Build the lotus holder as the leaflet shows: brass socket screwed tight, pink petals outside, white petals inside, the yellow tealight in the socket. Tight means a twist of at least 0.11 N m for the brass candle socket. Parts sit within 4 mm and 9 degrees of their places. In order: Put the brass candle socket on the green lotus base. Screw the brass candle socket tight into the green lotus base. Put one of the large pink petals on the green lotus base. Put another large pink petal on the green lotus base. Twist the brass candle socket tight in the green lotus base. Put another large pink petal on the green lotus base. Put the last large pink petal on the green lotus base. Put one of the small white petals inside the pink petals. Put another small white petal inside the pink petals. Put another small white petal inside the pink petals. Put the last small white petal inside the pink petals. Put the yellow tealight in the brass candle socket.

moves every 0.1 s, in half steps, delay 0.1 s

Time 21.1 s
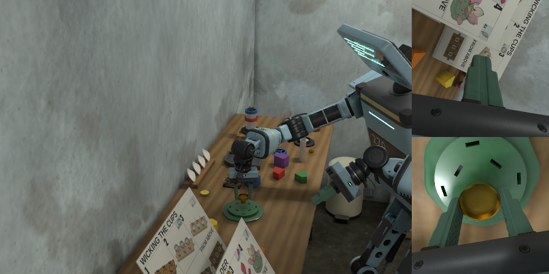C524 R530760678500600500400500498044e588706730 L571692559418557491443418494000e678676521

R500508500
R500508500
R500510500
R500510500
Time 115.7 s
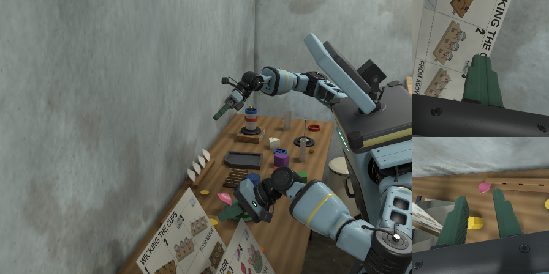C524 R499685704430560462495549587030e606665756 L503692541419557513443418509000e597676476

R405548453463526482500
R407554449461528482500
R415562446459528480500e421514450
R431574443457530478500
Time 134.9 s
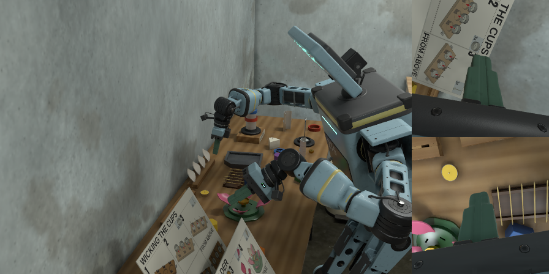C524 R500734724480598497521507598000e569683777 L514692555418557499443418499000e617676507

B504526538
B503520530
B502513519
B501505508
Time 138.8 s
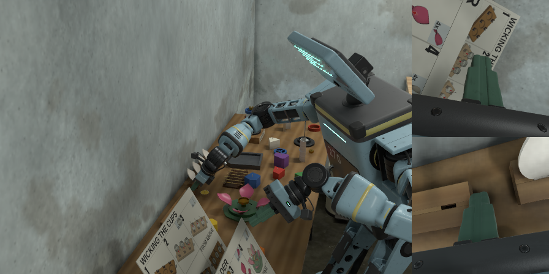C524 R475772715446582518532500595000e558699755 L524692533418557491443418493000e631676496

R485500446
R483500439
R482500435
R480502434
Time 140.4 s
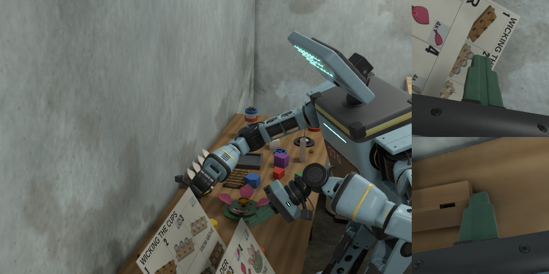C524 R461772666446582518531500595000e540707713 L524692533418557491443418493000e631676496

hold
hold
hold
R507494508
R515484514
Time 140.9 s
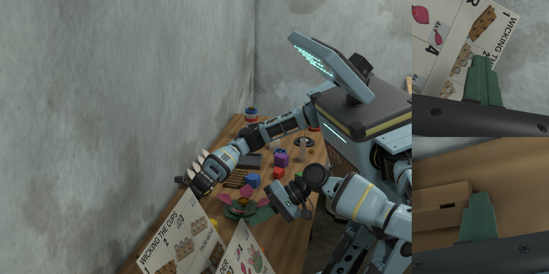C524 R461772666445582518531500595000e540707713 L524692533418557491443418493000e631676496

R531466519
R540448521500500500540
R537428529500498500540
R527416537500494500540e504456566
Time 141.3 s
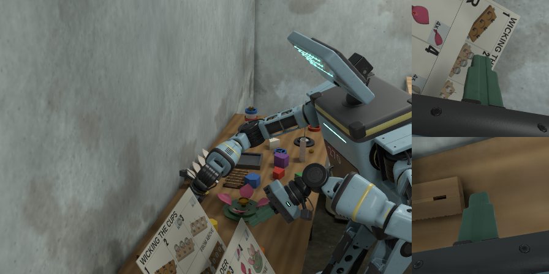C524 R468763670445582517531501595012e542703725 L524692533418557491443418493000e631676496

R514408546500492500540
R503404552500490498528
R498412549500490498500
R497426540500492500500
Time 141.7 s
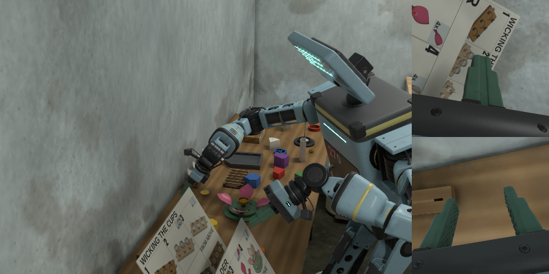C524 R470743680444582514525500597061e544693739 L524692533418557491443418493000e631676496

R500452529500494500500
R498468518
R498486508
hold
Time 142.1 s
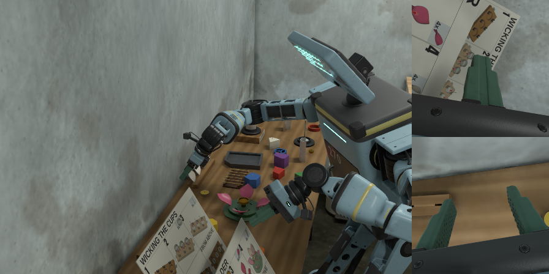C524 R470733685443582512521500598061e545689743 L524692533418557491443418493000e631676496

hold
hold
B499498495
B495495481
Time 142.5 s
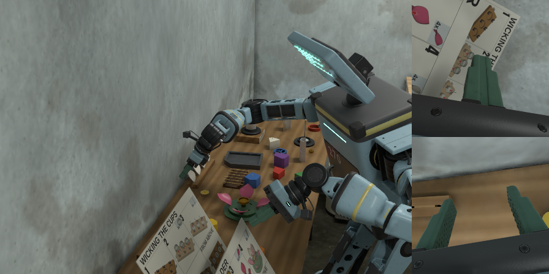C524 R470733686444582512522500598061e546689744 L523692534418557491443418494000e630676496

B490490464
B485486449
B482484441
B482484440
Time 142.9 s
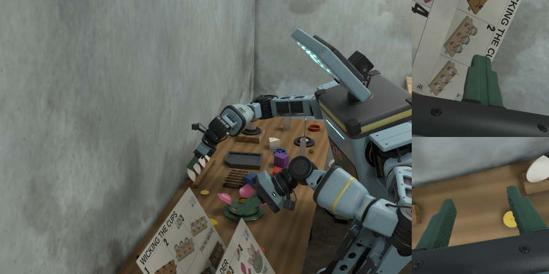C524 R483733716446582520535500594061e565689762 L514692558418557503443418502000e615676505

B485486448
B489489461
B494494479
hold
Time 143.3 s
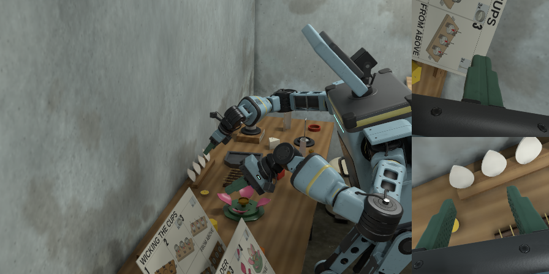C524 R497733740448582526546501589061e585689776 L509692580419557512443418509000e602676514

hold
hold
hold
hold
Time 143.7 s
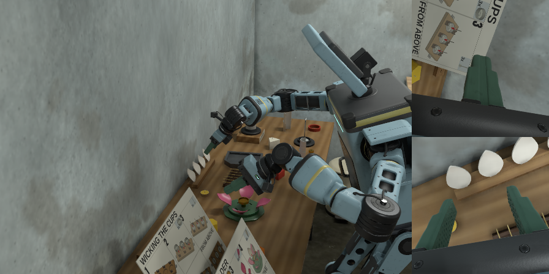C524 R497733739449582526546500589061e584689775 L509692578419557513443418508000e602676514

R503502514500498500500
R505504528
R513508553500494500500
R518512579500492502500
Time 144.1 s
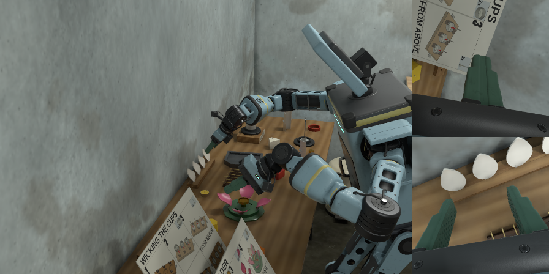C524 R498734748448582525543500590061e588689779 L509692578419557513443418508000e603676514

R523516603500490502500
R526518613500488502500
R528518617500488502500
R524518613502488502500
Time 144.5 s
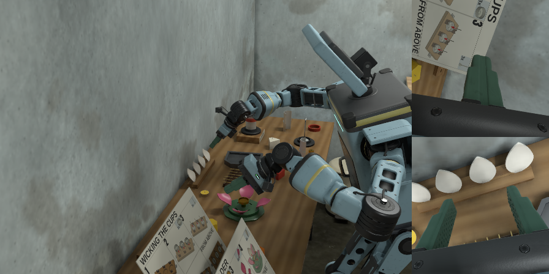C524 R503738769445581521536501593061e604687790 L509692579419557513443418508000e603676514

R513530595502490502500e543488522
R499542568500492500500
R490538537
R489532515500500500500
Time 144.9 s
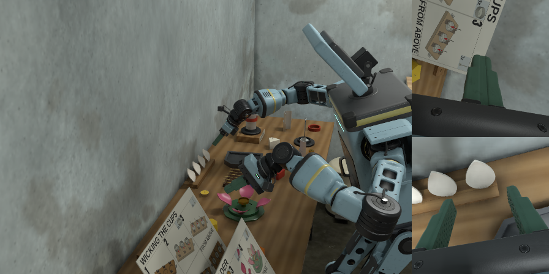C524 R504746784444581518531500595061e609687792 L509692579419557513443418508000e603676514

R492516502
hold
hold
hold
hold
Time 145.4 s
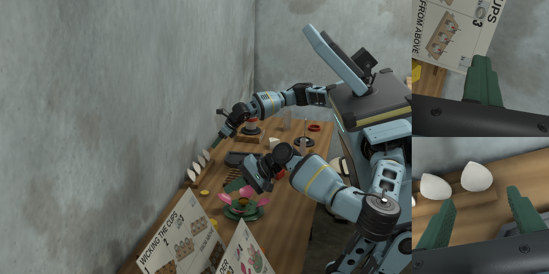C524 R503748785444581518531500595061e608688792 L509692579419557513443418508000e603676514

hold
R500500498
R498500498
R498500498
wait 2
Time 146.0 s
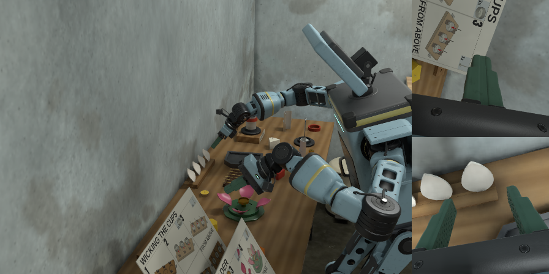C524 R503748784444581518531500595061e608688792 L509692579419557513443418508000e603676514

R494510500
R486524501500498500500
R476540501
R468548502500498502500
R468548506
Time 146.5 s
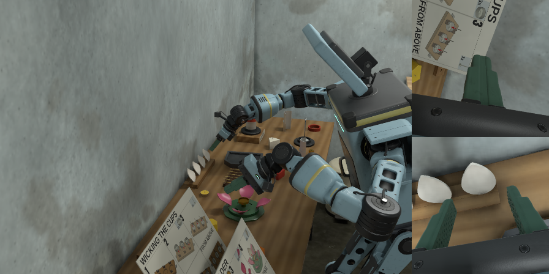C524 R499754785444581517530500595061e603692788 L509692579419557512443418508000e603676514

R474542507
R478530507
R482524505
R490514504
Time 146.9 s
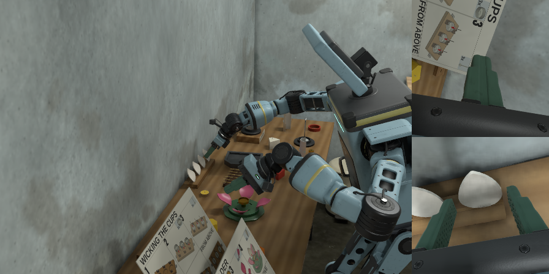C524 R493762786443581517529500596061e598696784 L509692579419557512443418508000e603676514

R496506502
hold
hold
R500500500500500500460
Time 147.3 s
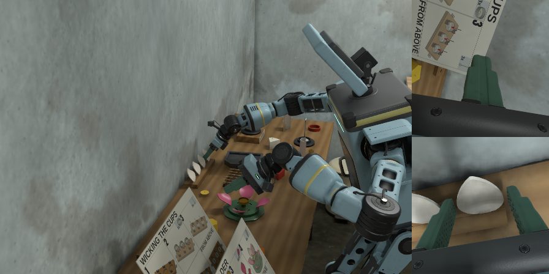C524 R492763786443581517529500596061e597696783 L509692579419557513443418508000e603676514

R500500500500500500460
R500500500500500500460
R500500500500500500490
R500500500500500500490
R500494500500500500490
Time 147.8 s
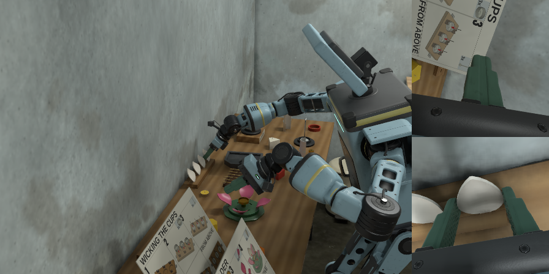C524 R492764786443581517529500596051e597696783 L509692579419557513443418508000e603676514

R500486500
R500478500
R500476500
R500478500
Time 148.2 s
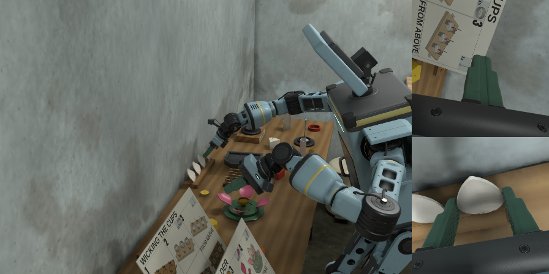C524 R492760786443581517529500596051e598695784 L509692579419557513443418508000e603676514

R500484500
R500492500
hold
hold
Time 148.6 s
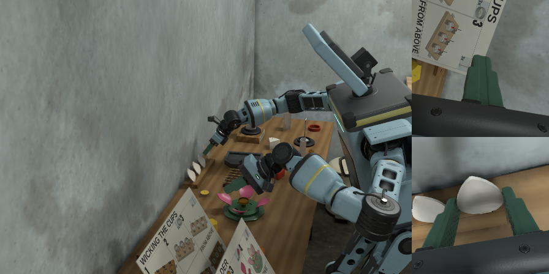C524 R492757786443581517529500596051e598694785 L509692579419557513443418508000e603676514

R500486500
R502468498500498498500
R509446488502492496500e509470516
R521436473504484494500
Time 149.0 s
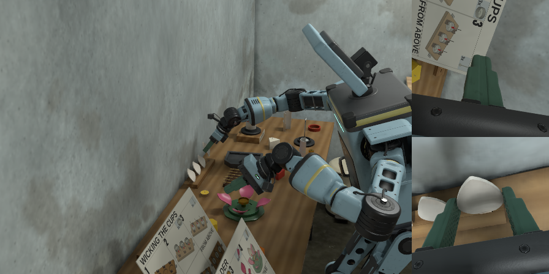C524 R493751785444581516527499596051e599690787 L509692579419557513443418508000e602676514

R542450450503468486500
R559470427505452480500
R570482414507444476500
R574482412507442476500
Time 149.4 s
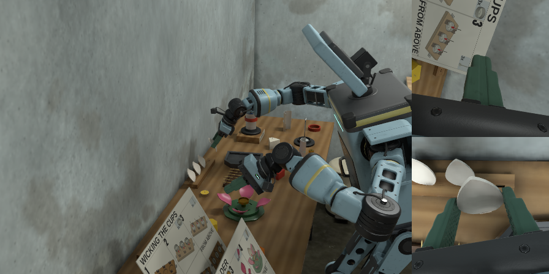C524 R505743772452588504496493600051e605685791 L509692579419557513443418508000e602676514

R576480410505440476500
R576480410503438478500
R574480410501438482500
R576480410497438484500
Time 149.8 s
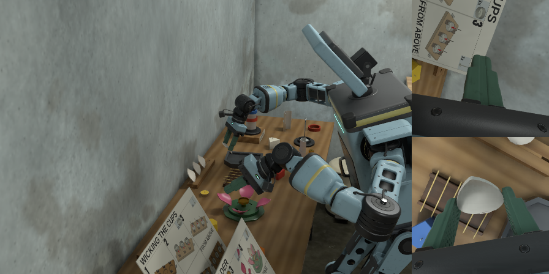C524 R521738753468594489452494588051e609682793 L509692579419557513443418508000e602676514

R576480408495438484500e502488502
R572480408493438486500e494490498
R564482407490436490500e486498495
R553490403488436493500e475508489
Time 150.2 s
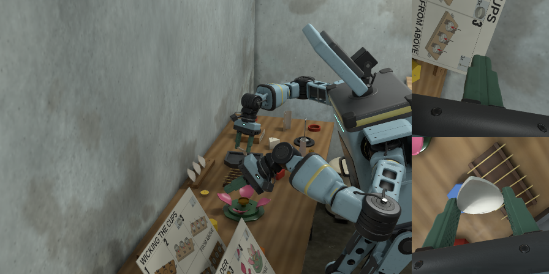C524 R536734734486595474418503557051e608681793 L509692579419557513443418508000e602676514

R539494398486438495500e461514480
R525500395482440499500e450518470
R511508393478440501500
R501512390476442501500
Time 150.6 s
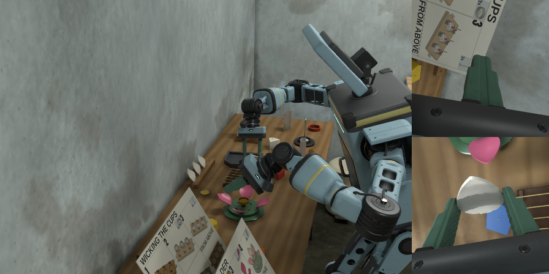C524 R542734711503591459401509513051e598684787 L509692579419557512443418508000e602676514

R495516388474442503500
R493516390474444505500
R493516394474446503500
R493516402476448503500
